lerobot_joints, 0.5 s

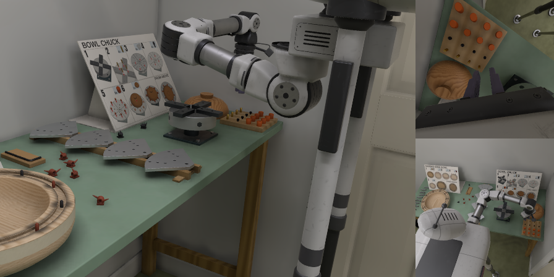R joints 4 101 83 99 79 96 33, 540 -410 132, 1 1 -100, -68 73 0, 22. Torso joints 604. Base. Camera -36 1031 468, 41 -86 -32, -89 -45 8
{"j1.pos": 3.7, "j2.pos": 100.6, "j3.pos": 82.9, "j4.pos": 99.0, "j5.pos": 78.6, "j6.pos": 96.0, "j7.pos": 33.1, "grip.pos": 20, "t1.pos": 604.2, "forward.pos": 0.0, "left.pos": 0.0, "turn_left.pos": 0.0}

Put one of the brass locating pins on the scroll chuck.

{"j1.pos": 2.9, "j2.pos": 97.4, "j3.pos": 87.1, "j4.pos": 96.0, "j5.pos": 82.6, "j6.pos": 92.9, "j7.pos": 35.7, "grip.pos": 20, "t1.pos": 604.2, "forward.pos": -0.2, "left.pos": 0.0, "turn_left.pos": 0.0}
